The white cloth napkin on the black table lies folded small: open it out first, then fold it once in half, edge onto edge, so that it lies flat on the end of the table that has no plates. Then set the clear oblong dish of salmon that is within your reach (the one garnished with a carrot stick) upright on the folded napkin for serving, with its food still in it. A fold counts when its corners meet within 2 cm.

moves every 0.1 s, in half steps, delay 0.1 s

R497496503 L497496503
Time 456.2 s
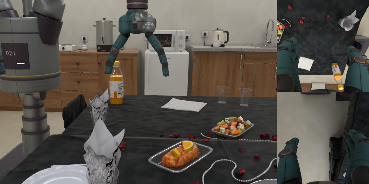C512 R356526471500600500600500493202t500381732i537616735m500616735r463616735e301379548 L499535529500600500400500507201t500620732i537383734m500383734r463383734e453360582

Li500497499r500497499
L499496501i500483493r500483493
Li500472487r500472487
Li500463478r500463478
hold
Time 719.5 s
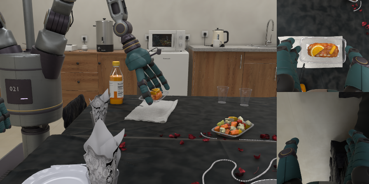C512 R356575471500600500600500493202t500381732i537616735m500616735r463616735e301428548 L520572574544589487471500404185t500609732i537375732m500395735r463376732e445390601

L495534547504500501500e532528489
L493536543503500500500
L496534540504500498500
L496526526
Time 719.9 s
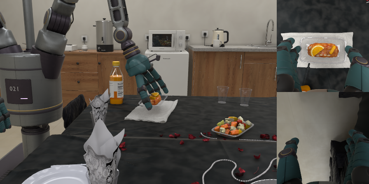C512 R356575471500600500600500493202t500381732i537616735m500616735r463616735e301428548 L519581583544589490472504404185t500609732i537375732m500395735r463376732e452395601

L496518513
L497514506
L497514503
L499510501
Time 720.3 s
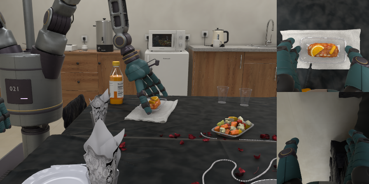C512 R356575471500600500600500493202t500381732i537616735m500616735r463616735e301428548 L519586587545589491471505404185t500609732i537375732m500395735r463376732e456400599

L499506501
L500500503
hold
hold
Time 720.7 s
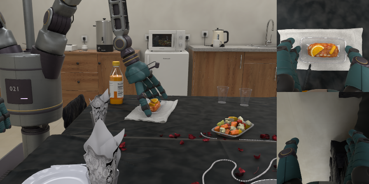C512 R356575471500600500600500493202t500381732i537616735m500616735r463616735e301428548 L519589587545589491471505404185t500609732i537375732m500395735r463376732e458402598

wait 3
L499496501
hold
L499496501
hold
hold
L499498501
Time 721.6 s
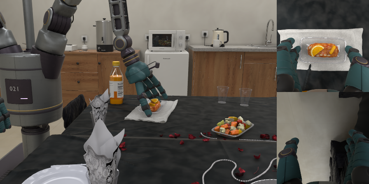C512 R356575471500600500600500493202t500381732i537616735m500616735r463616735e301428548 L519589587544589491471505404185t500609732i537375732m500395735r463376732e458402598

L499500501
L499502501
hold
L499502501
hold
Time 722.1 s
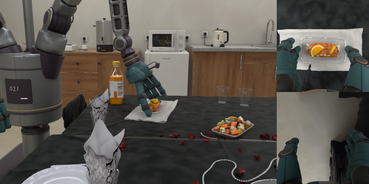C512 R356575471500600500600500493202t500381732i537616735m500616735r463616735e301428548 L519589587544589491471504404185t500609732i537375732m500395735r463376732e459402599

hold
L499504501t500490503i500497498m500518504r500496499
Lt500498502i500481490m500506503r500481491
Lt500508500i500472484m500493501r500475486
Lt500509500i500476485m500489500r500472482
Lt500510499i500479485m500488499r500477483
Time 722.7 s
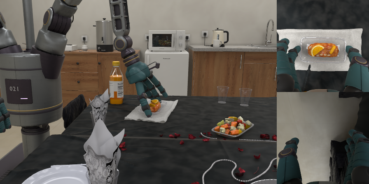C512 R356575471500600500600500493202t500381732i537616735m500616735r463616735e301428548 L519590586544589490472503404193t500613733i537354720m500391736r463356722e459402599

Lt500507499i500485488m500494499
Lt500505499i500490492m500499500r500492493
Lt500503499
Lm500501500
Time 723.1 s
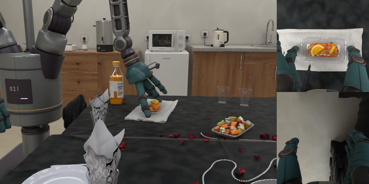C512 R356575471500600500600500493202t500381732i537616735m500616735r463616735e301428548 L519590586544589491472504404201t500622732i537336707m500382735r463337707e459402599

Lt500500499
hold
L497498503t500499499
Lt500499500
hold
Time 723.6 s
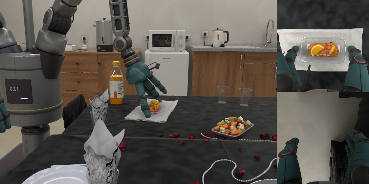C512 R356575471500600500600500493202t500381732i537616735m500616735r463616735e301428548 L519590586544589491472504404201t500622731i537336706m500384735r463336706e459403598

Lt500498501
hold
Lt500497501
L499492501
L499480501t500497502
L499464501t500498501
L499450501t500500501
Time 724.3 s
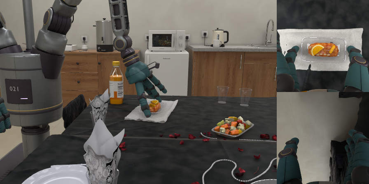C512 R356575471500600500600500493202t500381732i537616735m500616735r463616735e301428548 L519588586544589491471505404201t500619732i537336706m500383735r463336706e457400600

L499444504
L499442501
L501442501500500503500
L504440501502500507500
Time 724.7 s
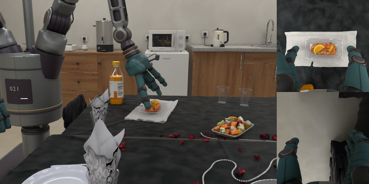C512 R356575471500600500600500493202t500381732i537616735m500616735r463616735e301428548 L519578587544589491471505404201t500620732i537336706m500383735r463336706e451393604

L506440503502500510500
L506442503503498514500
L509444502502498515500
L511444499504500517500
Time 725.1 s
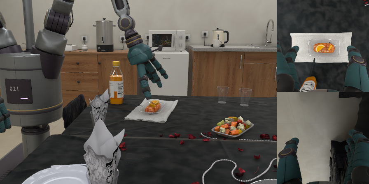C512 R356575471500600500600500493202t500381732i537616735m500616735r463616735e301428548 L520566587538592492471504404201t500620732i537336706m500383735r463336706e442385609

L513442504504500520500e474488496
L513426504505500524500e482488508
L516410509507498528500e488492510
L519400506507498531500e499498504
